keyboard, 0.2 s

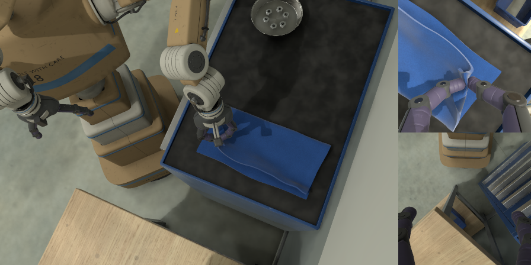R -481 827 273, 0 100 0, 93 0 37, 126, tips 0 -74 146, 0 74 147. L -82 909 240, 4 98 -21, -97 -1 -23, 0, tips 0 10 144, 0 -6 142. Camera 1947, -14 95 27, 99 15 0

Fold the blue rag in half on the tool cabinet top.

L> a8 f21 s5 k1 e8 x1
